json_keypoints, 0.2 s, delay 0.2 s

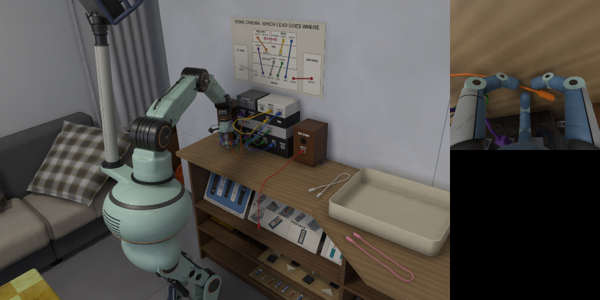R 570 200 8, -3 -14 -99, 82 56 -10, 22, tips 0 -19 133, 17 9 133, -16 10 132. Base. Camera -715 -1109 923, 61 65 -45, 70 -71 -7
{"arm": {"points": [573.5, 217.6, 126.3, 553.2, 188.5, 9.7, 587.7, 212.2, 5.4], "thumb": [0.0, -19.2, 132.5], "index": [16.7, 9.3, 132.8], "middle": [-16.2, 9.7, 132.3]}, "base": [0.0, 0.0, 0.000]}

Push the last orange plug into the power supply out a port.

{"arm": {"points": [573.5, 217.5, 120.4, 554.4, 189.1, 3.7, 587.0, 211.6, -0.3], "thumb": [0.0, -19.1, 132.5], "index": [13.1, 7.2, 133.6], "middle": [-12.8, 7.7, 133.3]}}
